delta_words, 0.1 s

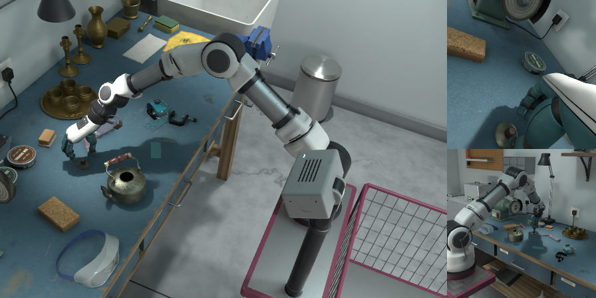R -307 1194 1170, 0 100 0, -92 0 -40, 35, tips 15 22 125, 21 72 125, 4 72 126, -13 73 122. Camera 1242, 9 69 72, 99 -12 0

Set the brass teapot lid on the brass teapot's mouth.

R down 19 tipaway 0 close 9t500505500i500495500m500495500r500494500
